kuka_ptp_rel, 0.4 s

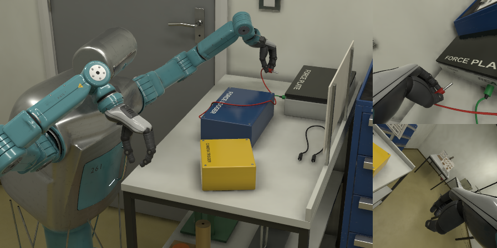R joints 156 53 -84 122 93 -98 61, 498 -217 203, 9 -13 -99, 99 8 8, 22, tips 15 28 124, 21 65 125, 4 65 125. L joints 144 103 -81 90 50 -101 52, 386 732 109, 13 1 -99, -18 -98 -4, 8, tips 16 -34 124, 21 -57 125, 4 -58 124. Torso joints 68. Base. Camera 1321 -1256 929, -50 75 -43, 84 54 -2

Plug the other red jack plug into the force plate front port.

R: GRIP(21.6)
L: PTP_REL {A1 -3.66, A2 -0.57, A3 -4.46, A4 -6.15, A5 -3.37, A6 2.53, A7 11.08}
L: GRIP(0.0)
